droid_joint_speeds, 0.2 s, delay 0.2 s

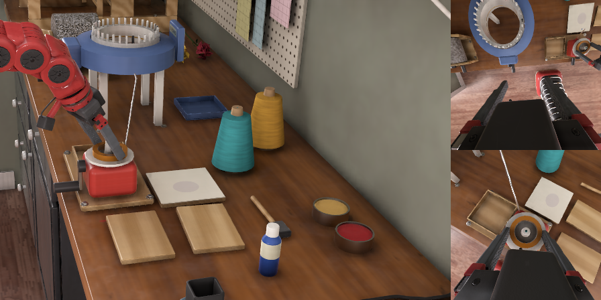R joints 6 7 -28 21 -41 -27 -25, 645 47 111, 45 21 -87, 42 -91 -1, 70. L joints 72 38 -31 5 23 -39 -2, 609 373 403, 0 0 -100, 0 -100 0, 80. Torso joints 854. Camera 386 -1282 756, 33 84 -43, 94 -33 7

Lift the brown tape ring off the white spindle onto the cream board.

[-0.12, 0.02, -0.03, 0.07, -0.08, -0.08, -0.05, 0.30, 0.01, 0.00, 0.00, 0.00, 0.00, 0.00, 0.00, 0.00, 0.000]
